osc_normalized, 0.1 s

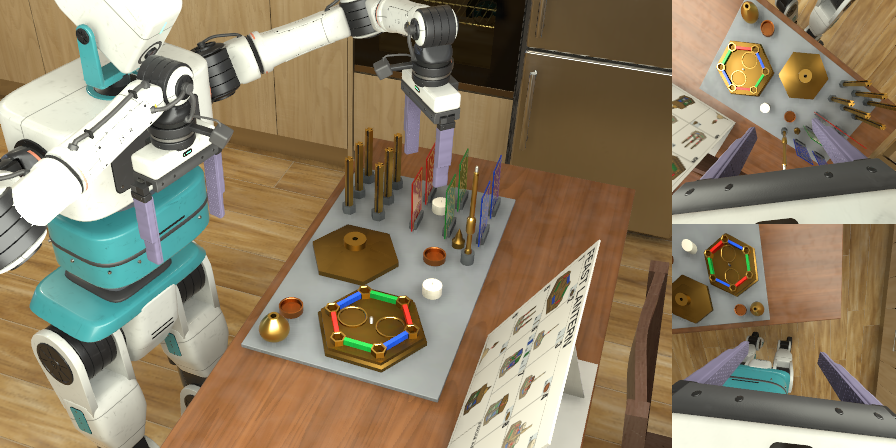R 289 -97 1168, 0 0 -100, 0 -100 0, 128. L 473 314 1138, 0 0 -100, -84 55 0, 102. Base. Camera 1096 -835 1997, -46 65 -61, 82 57 -1

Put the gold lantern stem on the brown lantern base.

[0.000, 0.000, 0.000, 0.000, 0.000, 0.000, -1.00, 0.030, 0.029, 0.003, 0.000, 0.001, 0.096, 0.03, 0.000, 0.000, 0.000]
